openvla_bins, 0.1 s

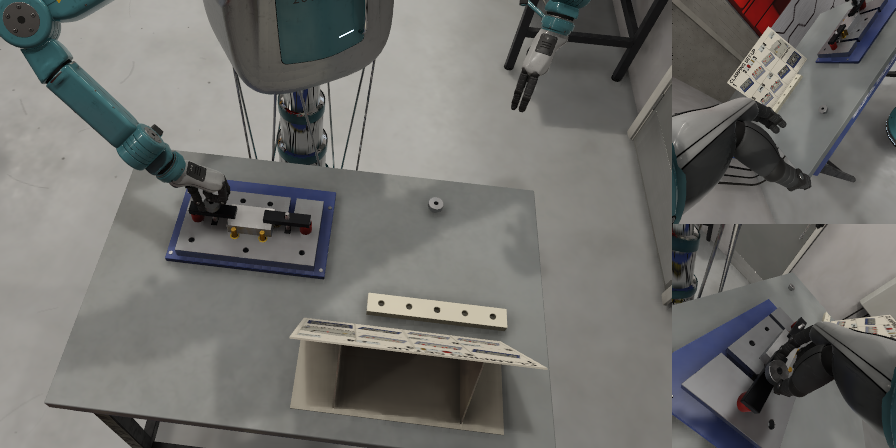R -272 -48 1296, -4 54 84, 100 5 1, 13, tips 4 27 125, 25 66 126, 7 45 71. L 414 -294 1306, -2 55 84, 41 -76 51, 83, tips 15 2 125, 21 -95 126, 4 -96 125. Base. Camera 1180, 4 -54 -84

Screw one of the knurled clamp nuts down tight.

128 128 128 128 128 128 5 130 128 128 127 128 128 128 128 128 128 128 128 128 128 128 219 128 128 128 128 128 128 128 128 128 128 128 128
